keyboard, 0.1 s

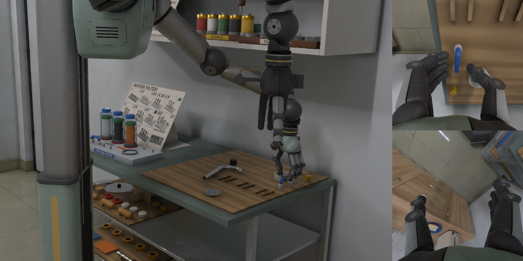R 184 251 1057, 0 100 0, 5 0 100, 126, tips 0 -75 145, 23 74 147, 0 74 147, -23 74 147. L 343 551 1654, 0 100 0, -62 0 79, 36, tips 0 27 145, 23 -26 146, 0 -26 147, -23 -26 146. Base. Camera 614, 1 23 97, 100 -2 0

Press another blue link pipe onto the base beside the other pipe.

L> f5 x1
